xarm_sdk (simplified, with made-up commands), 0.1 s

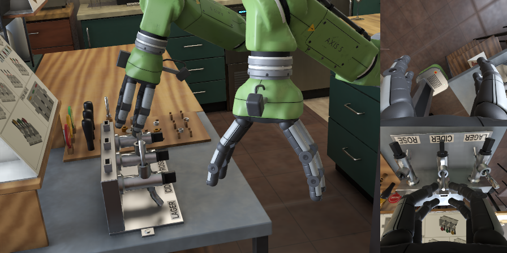R 602 42 166, 38 2 -92, 0 100 2, 19, tips 18 -17 147, 18 18 147, -18 17 147, -18 -17 146. L 422 360 168, 11 16 -98, 84 -54 0, 126, tips 18 74 147, 18 -74 147, -18 -74 147, -18 74 147. Base. Camera 607 924 501, -13 -92 -38, -98 17 -7
right.set_servo_cartesian([602.4, 42.3, 166.3, 178.9, 22.4, 179.5])
right.set_gripper_position(126)
right.move_thumb(18.4, -17.0, 147.1)
right.move_index(18.4, 17.6, 147.1)
right.move_middle(-18.4, 17.2, 146.7)
right.move_ring(-18.4, -16.8, 146.5)
left.set_servo_cartesian([422.2, 360.4, 168.2, 179.9, -11.2, 57.2])
left.set_gripper_position(850)
left.move_thumb(18.4, 74.0, 146.6)
left.move_index(18.4, -74.1, 146.5)
left.move_middle(-18.4, -74.1, 146.5)
left.move_ring(-18.4, 74.1, 146.5)
base.move(0.0, 0.0, 0.0)

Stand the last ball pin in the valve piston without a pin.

right.set_servo_cartesian([602.3, 41.5, 177.5, 178.9, 22.4, 179.5])
right.set_gripper_position(123)
right.move_thumb(18.4, -16.9, 147.1)
right.move_index(18.4, 17.2, 147.0)
right.move_middle(-18.4, 17.6, 146.6)
right.move_ring(-18.4, -17.0, 146.1)
left.set_servo_cartesian([422.1, 360.6, 168.2, 179.9, -11.3, 57.2])
base.move(0.1, 0.1, 0.0)
